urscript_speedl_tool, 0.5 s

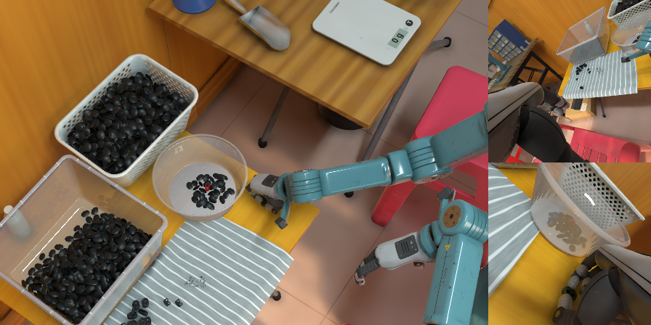R -8 1747 891, -1 100 0, -76 -1 65, 4, tips 19 32 106, 19 60 108, 7 43 68. L 232 1467 602, 0 100 0, 98 0 18, 96, tips 15 12 123, 21 -106 124, 4 -106 125. Camera 1743, -3 87 50, 100 3 0

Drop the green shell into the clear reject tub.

speedl(in_tool([-0.006, -0.014, -0.043, 0.00, 0.01, -0.01]), a=5) # right
rq_move(255) # right
set_thumb([0.000, 0.000, 0.000]) # right
set_index([0.000, 0.000, 0.000]) # right
set_middle([0.000, 0.002, -0.005]) # right
speedl(in_tool([0.000, 0.000, 0.000, 0.00, 0.00, 0.00]), a=5) # left
rq_move(0) # left
set_thumb([0.000, 0.000, 0.000]) # left
set_index([0.000, 0.000, 0.000]) # left
set_middle([0.000, 0.000, 0.000]) # left
